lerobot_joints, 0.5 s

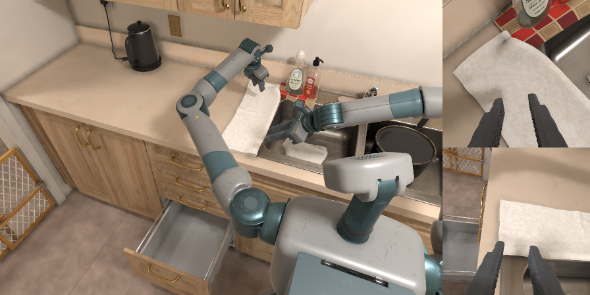R joints 122 2 -103 111 -102 31 42, 465 284 1056, 20 70 -68, 98 -14 15, 36. L joints 97 50 -80 73 83 -80 -7, 793 435 1021, 44 -7 -90, -47 -87 -17, 36. Torso joints 605. Camera -374 130 1834, 65 28 -71, 38 -93 -2
{"right_j1.pos": 122.2, "right_j2.pos": 1.5, "right_j3.pos": -103.4, "right_j4.pos": 110.9, "right_j5.pos": -101.6, "right_j6.pos": 31.0, "right_j7.pos": 41.8, "right_grip.pos": 28, "left_j1.pos": 97.3, "left_j2.pos": 50.4, "left_j3.pos": -80.3, "left_j4.pos": 73.4, "left_j5.pos": 83.4, "left_j6.pos": -80.2, "left_j7.pos": -7.5, "left_grip.pos": 28, "t1.pos": 605.1}

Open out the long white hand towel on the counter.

{"right_j1.pos": 110.9, "right_j2.pos": -8.3, "right_j3.pos": -102.3, "right_j4.pos": 102.0, "right_j5.pos": -122.6, "right_j6.pos": 29.5, "right_j7.pos": 49.3, "right_grip.pos": 28, "left_j1.pos": 92.0, "left_j2.pos": 50.8, "left_j3.pos": -76.6, "left_j4.pos": 63.9, "left_j5.pos": 82.8, "left_j6.pos": -66.4, "left_j7.pos": 3.3, "left_grip.pos": 28, "t1.pos": 605.2}
